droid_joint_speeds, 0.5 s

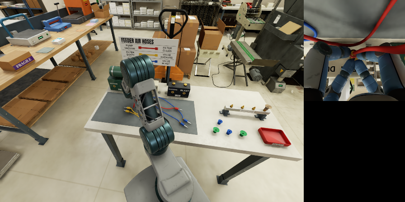R joints 1 -4 23 130 27 -12 -11, 679 -125 63, 61 -41 -68, 80 32 52, 14, tips 0 -22 156, 18 0 155, 0 11 152, -9 0 151. Torso joints 595. Base. Head -27 46. Camera 12 127 706, 62 -31 -72, -45 -89 0

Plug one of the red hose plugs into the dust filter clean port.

[0.04, -0.01, 0.06, -0.04, -0.02, -0.10, -0.05, 1.00, 0.000, 0.000, 0.000, 0.000, 0.000, 0.000, 0.000, 0.000, 0.000, 0.000, 0.000, 0.000, 0.000, 0.000, 0.000, 0.000, 0.00, 0.00]
